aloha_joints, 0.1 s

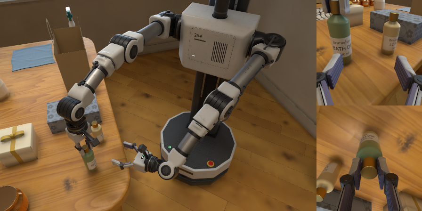R joints 104 2 30 -1 -74 100, 756 -276 149, 0 0 -100, 98 -21 0, 24. L joints 80 -18 27 95 -69 53, 683 -174 88, 4 -100 -9, -100 -4 0, 80. Torso joints 616. Camera 1113 210 919, -64 -31 -71, -44 90 1
[1.395, -0.312, 0.472, 1.664, -1.209, 0.916, 0.83, 1.816, 0.041, 0.522, -0.009, -1.287, 1.744, 0.25, 0.616]

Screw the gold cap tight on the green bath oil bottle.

[1.405, -0.313, 0.491, 1.672, -1.211, 0.904, 0.83, 1.990, 0.026, 0.790, -0.007, -1.191, 1.726, 0.15, 0.616]
